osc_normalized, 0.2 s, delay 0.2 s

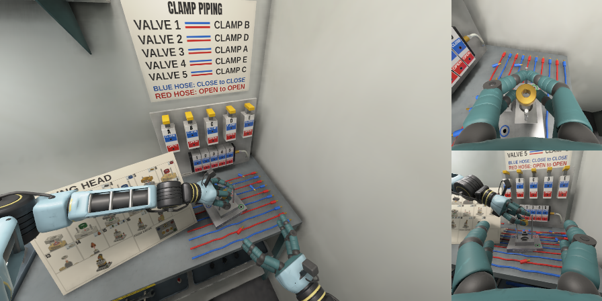R 357 -65 1011, 77 64 7, 64 -77 0, 112, tips 19 -66 131, 19 66 131, -19 66 131, -19 -66 131. L 502 66 989, 56 -66 -50, -76 -65 0, 0, tips 19 5 130, 19 -5 130, -19 -23 131, -19 21 130. Base. Camera 137 14 1472, 77 12 -62, 16 -99 0

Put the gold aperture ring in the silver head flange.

[0.000, 0.000, 0.000, 0.000, 0.000, 0.000, -1.00, 0.000, 0.000, 0.000, 0.000, 0.000, 0.000, 0.000, 0.000, 0.000, 0.000, 0.000, 0.000, -0.006, -0.001, -0.031, 0.000, 0.000, 0.000, 1.00, 0.000, 0.000, 0.000, 0.000, 0.000, 0.000, 0.000, 0.000, 0.000, 0.000, 0.000, 0.000, 0.000, 0.000, 0.000]
